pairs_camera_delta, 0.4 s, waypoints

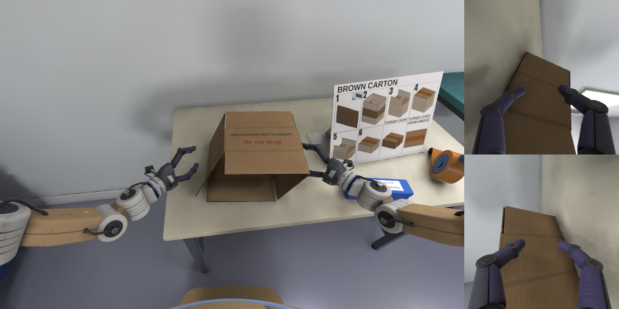R 241 1 716, -62 -47 62, 1 79 61, 55, tips 0 -36 146, 0 35 147. L -130 12 705, 56 -51 65, -1 -79 -61, 54, tips 0 36 146, 0 -35 147. Base. Head 0 50. Camera 637, 0 -64 -77

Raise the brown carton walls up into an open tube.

R: position x=+0 y=+2 z=-4 rotation rx=+0.4 ry=+0.5 rz=-0.2 grip=-1 thumb thumb_x=+0 thumb_y=+0 thumb_z=+0 index index_x=+0 index_y=+0 index_z=+0 | L: position x=+0 y=+2 z=-4 rotation rx=+0.3 ry=-0.2 rz=+0.3 thumb thumb_x=+0 thumb_y=+0 thumb_z=+0 index index_x=+0 index_y=+0 index_z=+0 | base forward=+7 left=+1 turn_left=+0.0
